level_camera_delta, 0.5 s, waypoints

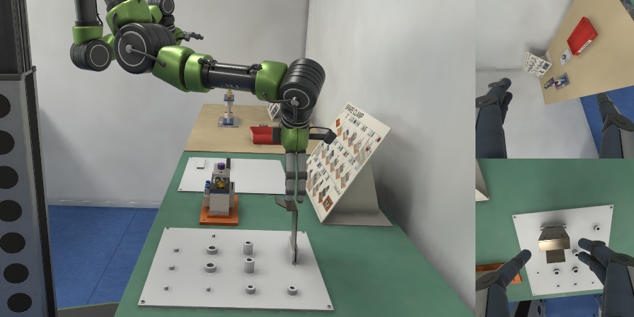R 127 316 870, 2 100 -3, 0 -3 -100, 73, tips 0 -46 146, 12 44 147, -12 44 147. L -182 92 1803, 55 50 67, -32 87 -38, 126, tips 0 75 145, 12 -74 147, -12 -74 147. Base. Camera 1282, 1 28 96, 100 -4 0

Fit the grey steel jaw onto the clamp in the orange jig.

R500532500501500499501t500500500i500500500m500500500 L500500501500500500500 B499500500
